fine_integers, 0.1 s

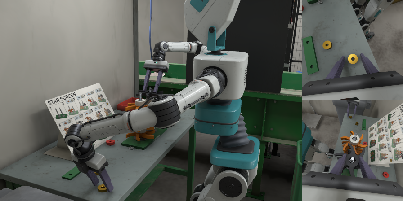R 417 -85 250, 4 57 -82, 100 -6 0, 52. L 380 496 20, -11 -41 -91, -97 25 0, 64. Base. Camera -137 1348 630, 34 -90 -27, -93 -36 1
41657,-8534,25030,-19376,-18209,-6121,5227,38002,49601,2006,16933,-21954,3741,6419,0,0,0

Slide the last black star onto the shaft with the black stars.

41657,-8534,23630,-19376,-18209,-6121,4227,37928,49595,1897,16936,-21954,3728,6420,-4,-1,4
